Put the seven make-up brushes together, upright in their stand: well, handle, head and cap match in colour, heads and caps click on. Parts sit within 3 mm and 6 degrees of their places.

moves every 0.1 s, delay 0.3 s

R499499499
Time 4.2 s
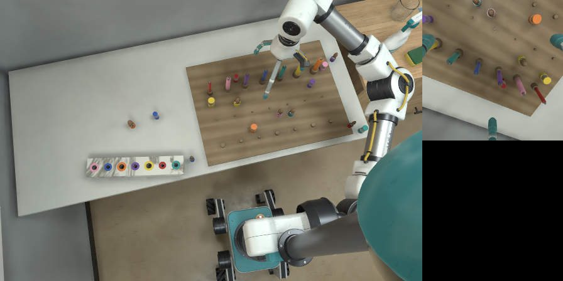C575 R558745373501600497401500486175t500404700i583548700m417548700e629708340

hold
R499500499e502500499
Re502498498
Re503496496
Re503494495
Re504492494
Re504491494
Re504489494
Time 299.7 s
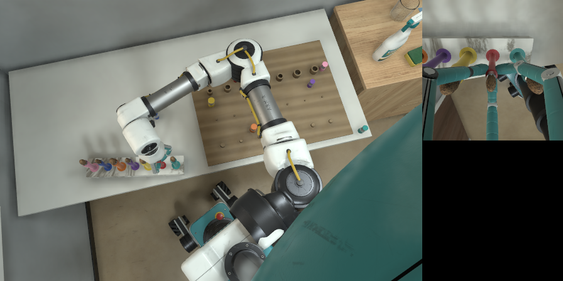C575 R451776303500600500588500452009t500487698i509505697m492504697e524700358

R499492498
R500492499
hold
hold
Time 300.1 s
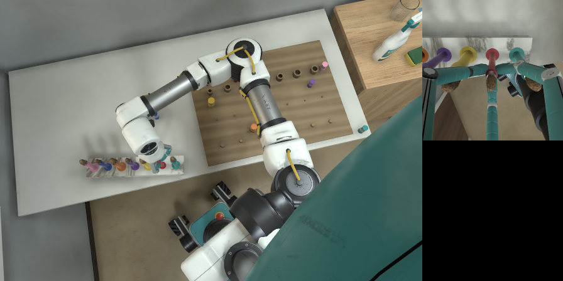C575 R451774303500600500588500452009t500487698i510505697m492504697e524699358

hold
hold
R500500498m532474480
R500502498
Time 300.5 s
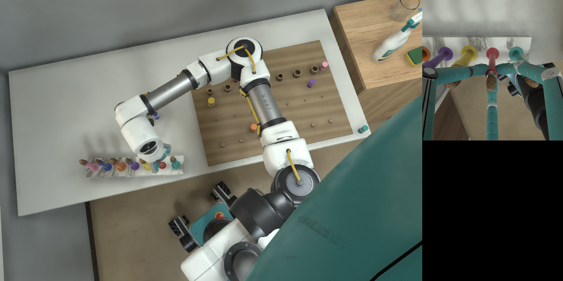C575 R451773303500600500588500452009t500487698i510505697m492504697e524699358

R500504498
R499505499i468472480
R500505499
R500505499
R501504499
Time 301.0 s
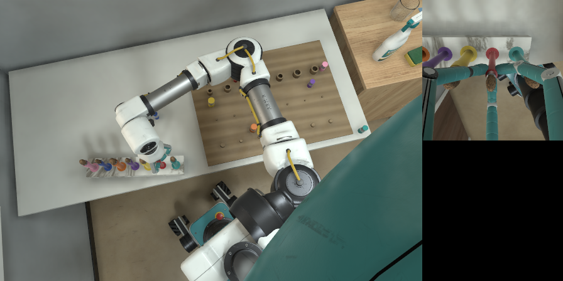C575 R451774303500600500588500452009t500487698i510505697m492504697e524699358

hold
R500501498
R500500498
hold
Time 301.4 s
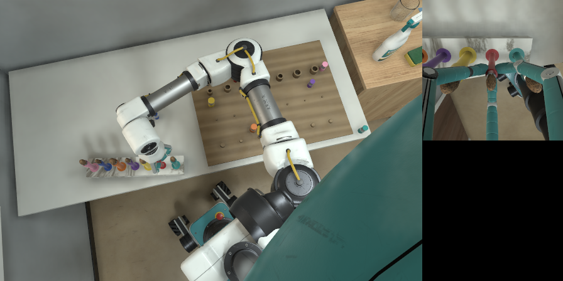C575 R451776303500600500588500452009t500487698i510504698m492504697e524700358

hold
Rt500526489i474480485m524481486
Rt500509497i491493496m508493496
Rt500499500i501500500m499500500
Rt500499500i501500500m499501500
Rt500499500i502500500m499501500
Rt500499500i502501500m499501500
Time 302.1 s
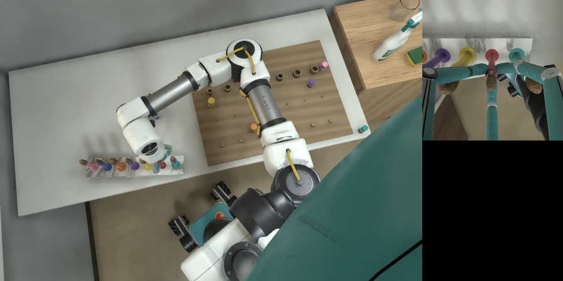C575 R451776303500600500588500452013t500485698i511505698m491504698e524700358

Rt500494500i506503500m494504500
Rt500492501i507505501m491505501
Rt500494501i505504501
Rt500499501m496503501
Ri501501501
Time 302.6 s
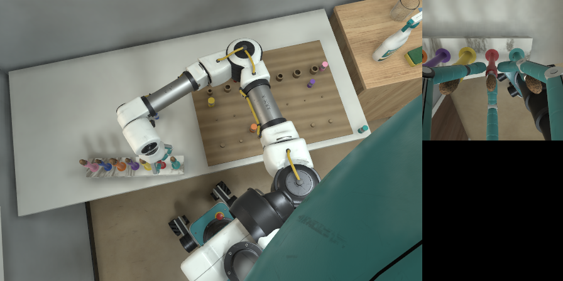C575 R451776303500600500588500452026t500479698i517508698m485508698e524700358

R499497498e500495500
R499494498m499501500
R499490499t500499500
R500488499
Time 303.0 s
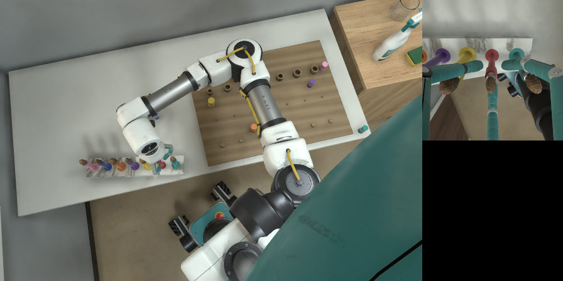C575 R451776303500600500588500452032t500478699i520511700m481511699e524700358

R501485499
R501483498
R500482498
R500481499
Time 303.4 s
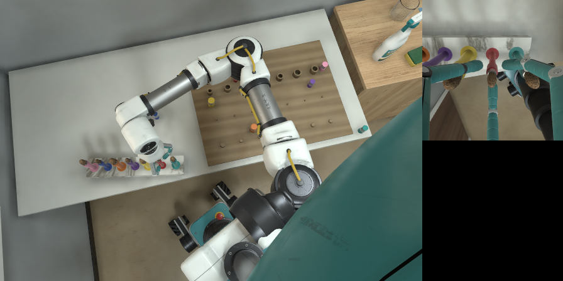C575 R451772303500600500588500452033t500477699i520511700m480512699e524698358

R499481499
R499480499
R499480498
R500481498
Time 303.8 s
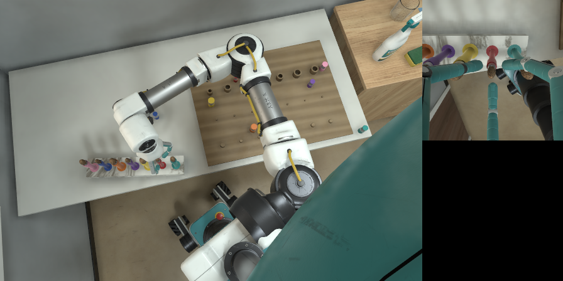C575 R451766303500600500588500452033t500477699i520511700m480512699e524694358

R500487498
R500493499
hold
hold
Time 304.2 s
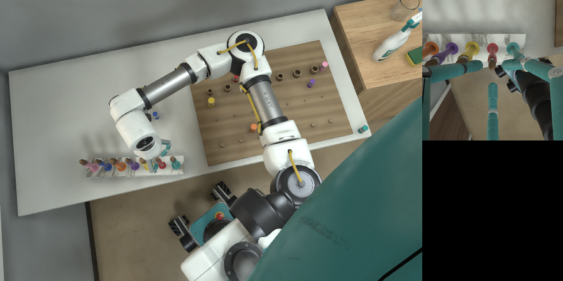C575 R451760303500600500588500452033t500477699i520511700m480512699e523691358

R500499498
R500498498
R501493500
R504487503
R510483512
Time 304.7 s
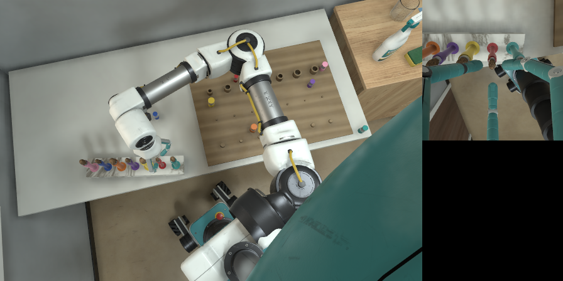C575 R451760303500600500588500452033t500477699i520511700m480512699e523691358

R517484523
R525490537501499500500
R532496547t500497500i503502500m497501501
R535500552
